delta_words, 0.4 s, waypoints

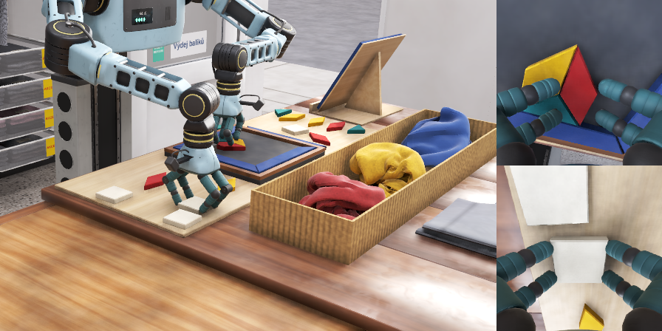R -76 579 1352, 0 100 0, -82 0 57, 48, tips 19 -32 116, 19 33 117, -19 32 117, -19 -32 117. L -27 563 1714, 0 100 -1, -25 -1 -97, 33, tips 19 25 109, 19 -25 110, -19 -25 109, -19 25 110. Base. Camera 594, 2 34 94, 100 -5 0

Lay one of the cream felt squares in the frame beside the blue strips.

R right 6 up 27 away 13 close 15t500506498i500489497m500490497r500511497 L right 13 up 27 away 21 ccw 5 open 1t500500500i500500500m500500500r500500500 B500500500
